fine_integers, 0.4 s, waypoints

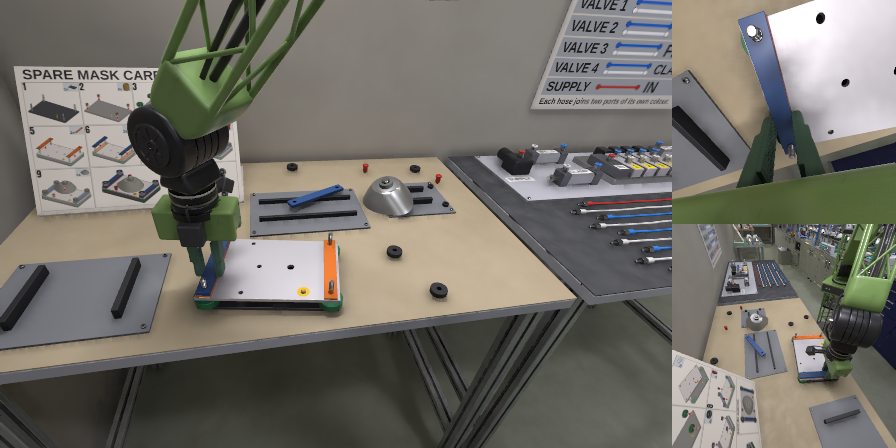R 908 233 33, 0 0 -100, -75 -66 0, 21. Base. Camera 500 435 446, 49 -65 -58, -77 -64 6
90785,23277,3301,28605,-12930,-69,2131,0,0,0

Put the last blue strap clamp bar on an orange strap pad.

90801,23273,3214,28599,-12929,-57,3576,-1,0,-1
